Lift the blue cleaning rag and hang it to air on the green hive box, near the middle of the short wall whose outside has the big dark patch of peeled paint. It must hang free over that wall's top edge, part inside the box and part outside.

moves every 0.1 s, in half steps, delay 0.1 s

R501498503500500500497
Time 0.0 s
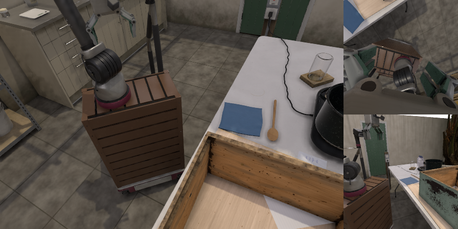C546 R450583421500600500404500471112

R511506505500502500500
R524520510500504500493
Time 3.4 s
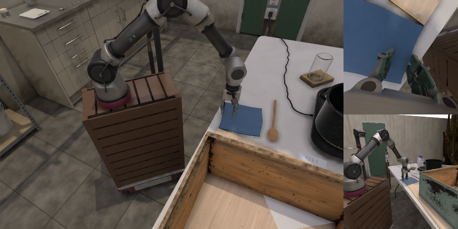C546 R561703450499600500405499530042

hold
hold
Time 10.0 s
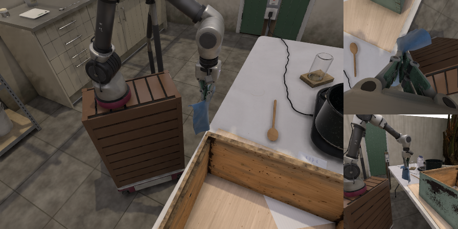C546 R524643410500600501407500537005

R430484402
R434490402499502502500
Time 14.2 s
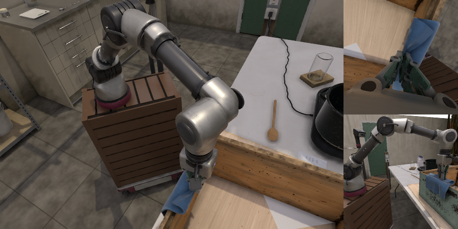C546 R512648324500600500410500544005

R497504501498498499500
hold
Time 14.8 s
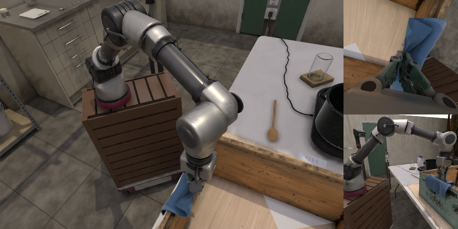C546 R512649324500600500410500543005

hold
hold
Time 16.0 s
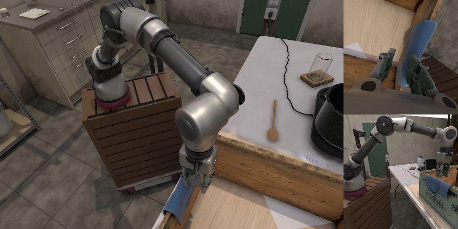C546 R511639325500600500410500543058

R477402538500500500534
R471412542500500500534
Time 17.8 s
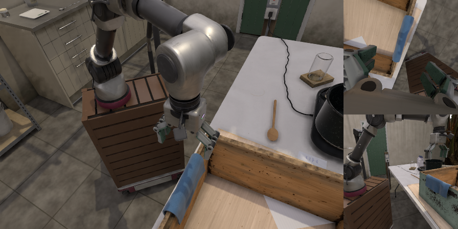C546 R505615335500600500410500543112

done
